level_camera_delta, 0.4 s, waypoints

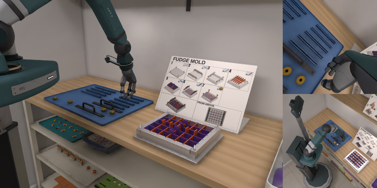R -79 361 1025, -24 91 -32, 59 40 70, 20, tips 15 29 124, 24 64 125, 6 64 125. Base. Camera 1309, 0 33 95, 100 0 0

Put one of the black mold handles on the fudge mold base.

R399513575481500518503t500499500i500501500m500501500 B500500500
